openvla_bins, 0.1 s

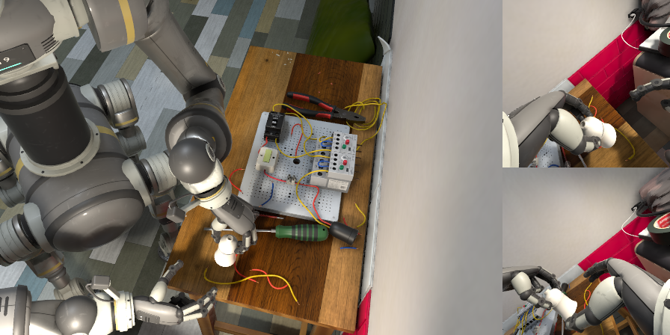R -102 203 786, 60 -53 60, 78 57 -28, 68, tips 13 -1 105, 20 79 106, 5 80 106, -8 34 56, -18 33 50. L -39 142 817, -18 63 75, -94 -34 6, 28, tips 13 -16 105, 20 -57 105, 4 -56 105, -8 -36 47, -18 -35 43. Camera 1445, 0 -59 -81

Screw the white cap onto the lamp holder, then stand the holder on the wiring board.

130 128 131 128 128 128 216 128 128 128 128 128 128 128 128 128 128 128 128 128 128 128 126 128 127 130 125 127 40 128 128 128 128 128 128 128 128 128 128 128 128 128 128 128
